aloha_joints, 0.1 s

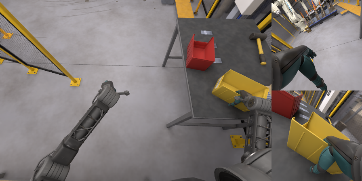R joints -32 16 56 106 25 -61 17, 202 -700 41, 0 0 -100, 52 -85 0, 60, tips 14 9 124, 21 84 126, 4 84 125, -12 85 122. L joints 35 16 -58 100 7 -86 59, 523 2 102, 0 0 -100, -100 0 0, 96, tips 15 12 123, 21 -106 124, 4 -106 125, -13 -107 122. Torso joints 370. Base. Camera 215 -23 751, 38 -16 -91, -38 -92 0
[0.612, 0.277, -1.010, 1.749, 0.117, -1.496, 1.021, 1.00, 0.015, 0.012, 0.123, 0.021, -0.106, 0.124, 0.004, -0.106, 0.125, -0.013, -0.107, 0.122, -0.561, 0.280, 0.975, 1.854, 0.438, -1.073, 0.295, 0.62, 0.014, 0.009, 0.124, 0.021, 0.084, 0.126, 0.004, 0.084, 0.125, -0.012, 0.085, 0.122, 0.370, 0.000, 0.000, 0.000]

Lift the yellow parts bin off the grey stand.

[0.611, 0.278, -1.010, 1.751, 0.117, -1.496, 1.021, 1.00, 0.015, 0.012, 0.123, 0.021, -0.106, 0.124, 0.004, -0.106, 0.125, -0.013, -0.107, 0.122, -0.562, 0.276, 0.972, 1.855, 0.436, -1.071, 0.295, 0.55, 0.015, 0.015, 0.124, 0.021, 0.079, 0.126, 0.004, 0.079, 0.125, -0.012, 0.080, 0.122, 0.370, 0.000, 0.000, 0.000]
